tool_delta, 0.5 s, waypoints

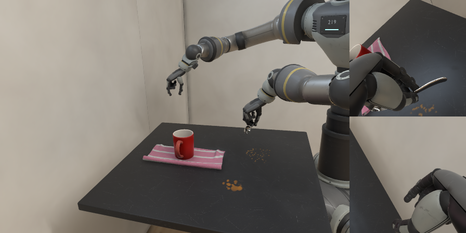R -19 319 1225, 0 100 0, -100 0 -10, 19, tips 13 18 105, 13 61 105, 5 36 62, -8 34 55, -18 33 51. L 282 397 984, 11 99 5, 92 -9 -37, 0, tips 12 -34 104, 21 -43 105, 5 -45 105, -8 -35 47, -18 -35 43. Camera 505, -2 33 94, 100 6 0

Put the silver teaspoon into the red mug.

R500500500500500500501t500499500m500500500r500500499l500500500 L472410405526549468500t504481492i497508497m499507497r500501501l500500500
